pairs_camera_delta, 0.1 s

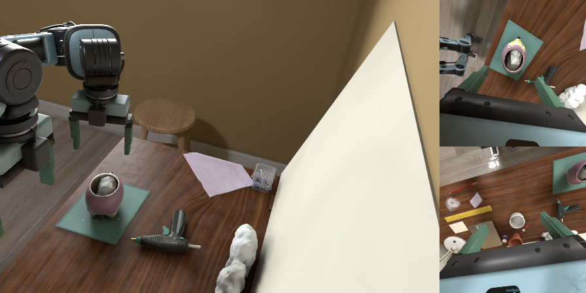R -287 79 631, -13 82 56, 27 -52 82, 110. L -260 -2 959, -13 83 55, 99 11 7, 100. Camera 753, 13 -82 -56

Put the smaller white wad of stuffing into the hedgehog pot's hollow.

R: position x=+0 y=+0 z=+0 | L: position x=+0 y=-5 z=-4 rotation rx=+0.1 ry=+0.0 rz=+0.1
